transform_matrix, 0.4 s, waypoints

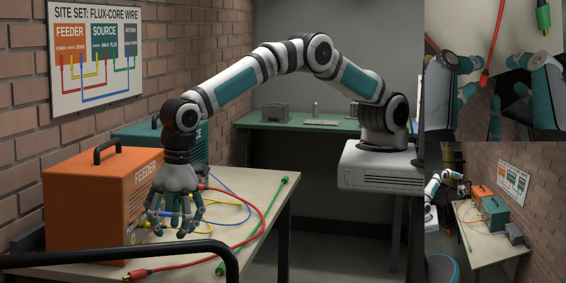R 498 569 911, 6 5 -100, -20 98 4, 60, tips 0 -38 146, 36 -12 146, 23 31 147, -22 31 146, -35 -12 147. Base. Camera 58 1760 1359, 27 -94 -20, -96 -28 1
matrix: -0.977 -0.204 0.062 0.498 -0.201 0.978 0.050 0.569 -0.071 0.037 -0.997 0.911; gripper: 0.060; thumb: 0.000 -0.038 0.146; index: 0.036 -0.012 0.146; middle: 0.023 0.031 0.147; ring: -0.022 0.031 0.146; little: -0.035 -0.012 0.147
base: 0.000 0.000 0.000

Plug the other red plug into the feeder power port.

matrix: -0.961 -0.271 0.059 0.540 -0.268 0.961 0.063 0.598 -0.074 0.045 -0.996 0.893; thumb: 0.000 -0.037 0.146; index: 0.037 -0.012 0.146; little: -0.036 -0.012 0.147
